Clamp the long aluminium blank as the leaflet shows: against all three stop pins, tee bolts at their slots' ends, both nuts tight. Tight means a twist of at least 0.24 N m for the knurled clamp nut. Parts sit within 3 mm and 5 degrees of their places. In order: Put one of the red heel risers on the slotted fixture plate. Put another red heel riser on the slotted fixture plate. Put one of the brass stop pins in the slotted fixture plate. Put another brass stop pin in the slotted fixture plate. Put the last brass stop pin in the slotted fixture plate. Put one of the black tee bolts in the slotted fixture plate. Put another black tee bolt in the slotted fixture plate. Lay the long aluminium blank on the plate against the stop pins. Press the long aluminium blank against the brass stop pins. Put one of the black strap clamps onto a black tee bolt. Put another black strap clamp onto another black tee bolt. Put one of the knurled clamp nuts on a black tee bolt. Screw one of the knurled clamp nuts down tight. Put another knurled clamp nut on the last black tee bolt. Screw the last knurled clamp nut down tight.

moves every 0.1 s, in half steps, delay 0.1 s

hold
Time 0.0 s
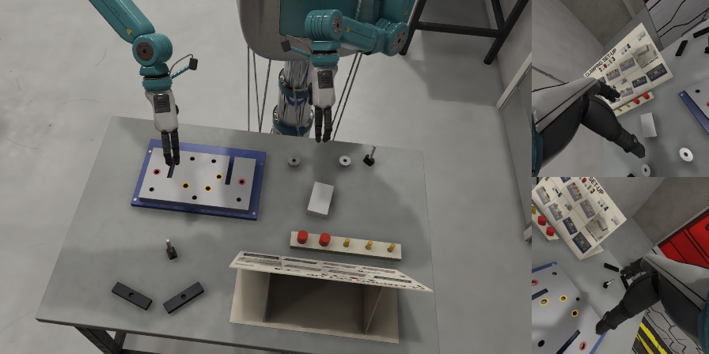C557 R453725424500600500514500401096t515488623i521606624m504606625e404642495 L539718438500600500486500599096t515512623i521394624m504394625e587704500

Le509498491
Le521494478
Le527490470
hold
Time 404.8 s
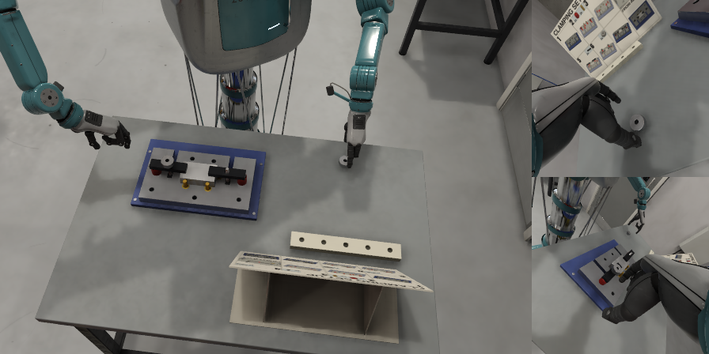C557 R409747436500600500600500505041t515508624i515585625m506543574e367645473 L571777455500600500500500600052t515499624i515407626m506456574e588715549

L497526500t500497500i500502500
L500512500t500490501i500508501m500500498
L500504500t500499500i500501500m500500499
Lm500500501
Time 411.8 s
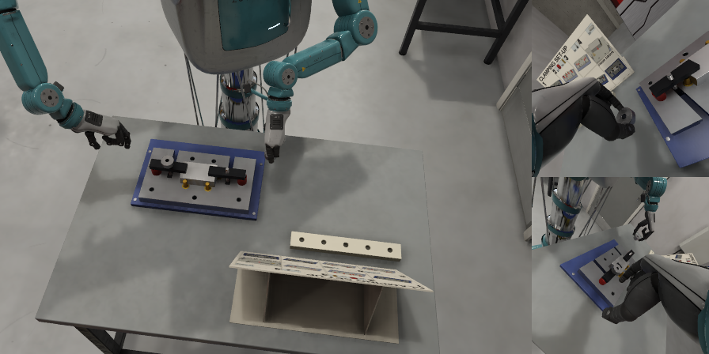C557 R409747436500600500600500505041t515508624i515585625m506543574e367645473 L510759440500600500500500600019t515478624i515433625m507455562e566711511

L432498481e444492468
L432500481e450478460
L437504482e457468454
L441504483t500490499i502510498e456470461
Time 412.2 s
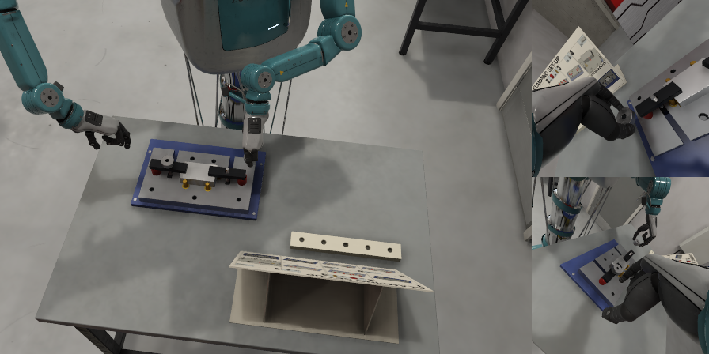C557 R409747436500600500600500505041t515508624i515585625m506543574e367644473 L494759435500600500500500600019t515478624i515433625m507455562e555707503

L449506488
L457506491
L467508494
L476506495
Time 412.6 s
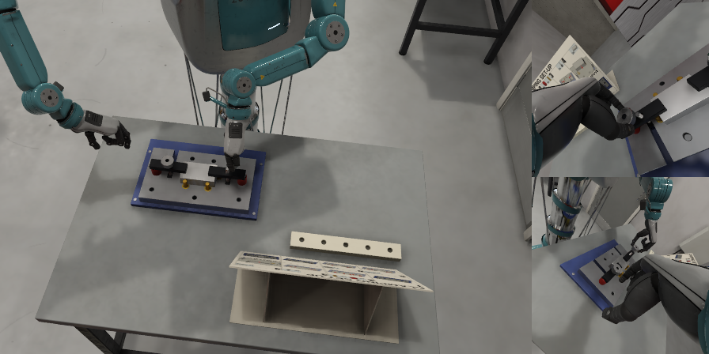C557 R409747436500600500600500505041t515508624i515585625m506543574e367645473 L486761433500600500500500600019t514478625i516433626m507455562e546705500

L486504500
L494502501
hold
hold
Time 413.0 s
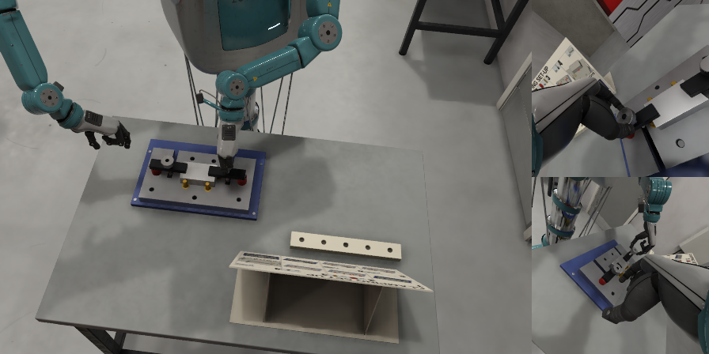C557 R409747436500600500600500505041t515508624i515585625m506543574e367645473 L483761433500600500500500600019t514478625i516433626m507455562e544705500

hold
L501498498
L502498497
L503500495
hold
L500502497
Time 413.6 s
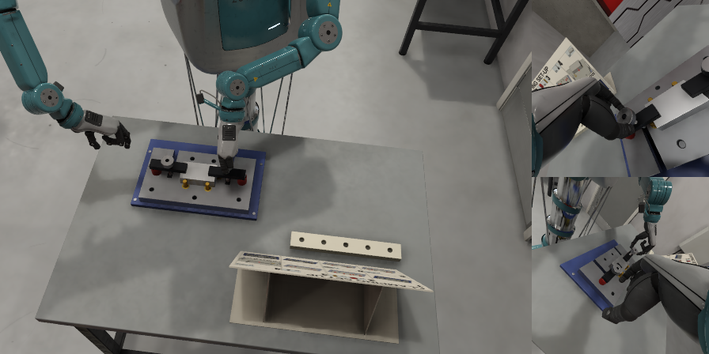C557 R409747436500600500600500505041t515508624i515585625m506543574e367645473 L484762432500600500500500600019t514478625i516433626m507455562e544705500

hold
L500502500
L500502500
L502504501
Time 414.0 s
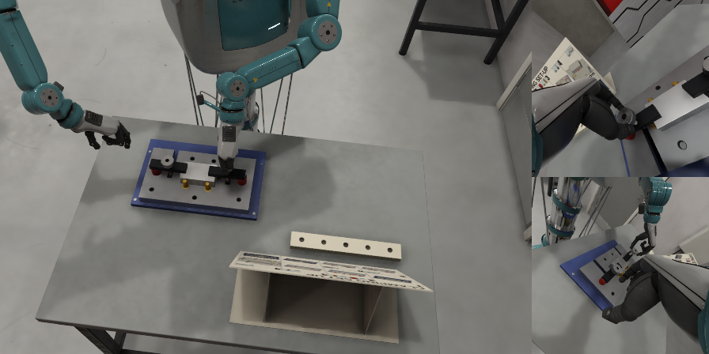C557 R409747436500600500600500505041t515508624i515585625m506543574e367645473 L483762432500600500500500600019t514478625i516433626m507455562e543705500

Lt502490498
L500502500
L498502499
L500504500
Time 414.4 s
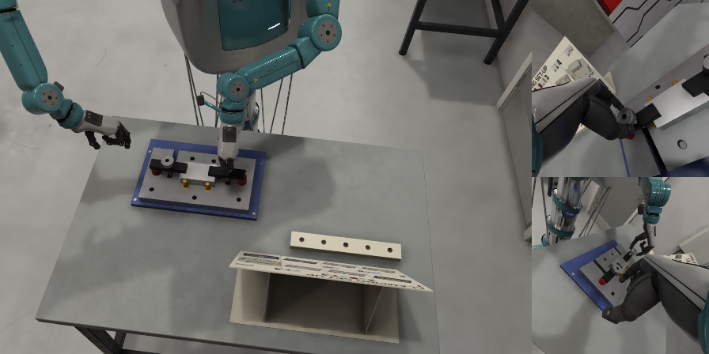C557 R409747436500600500600500505041t515508624i515585625m506543574e367645473 L484763432500600500500500600019t515478625i516433626m507455562e543705500

L500504500
L500506500
hold
L500504500
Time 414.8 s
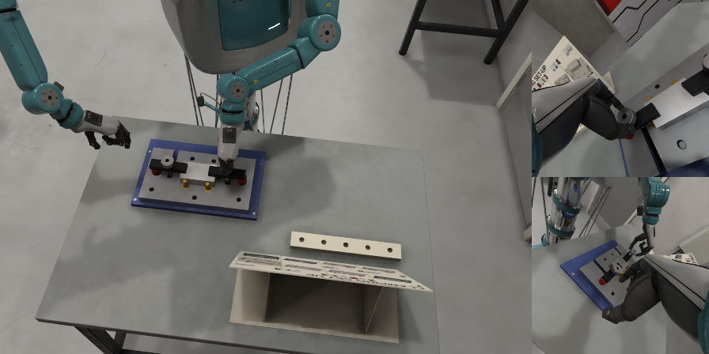C557 R409747436500600500600500505041t515508624i515585625m506543574e367645473 L483764432500600500500500600019t515478625i516433626m507455562e543705500

hold
L500502500
hold
L500502500
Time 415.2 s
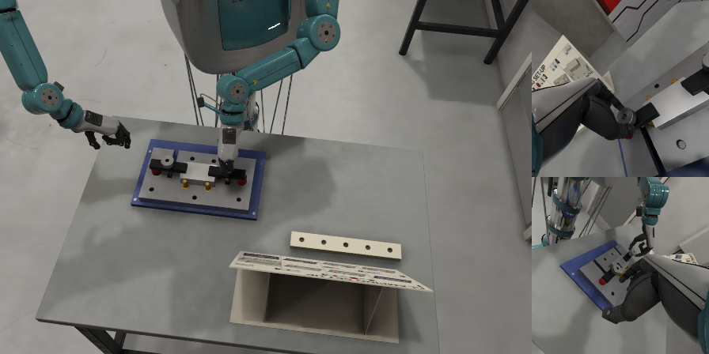C557 R409747436500600500600500505041t515508624i515585625m506543574e367645473 L483764432500600500500500600019t515478625i516433626m507455562e543705500

L500502500
hold
L501502498
L501504498
L500500500
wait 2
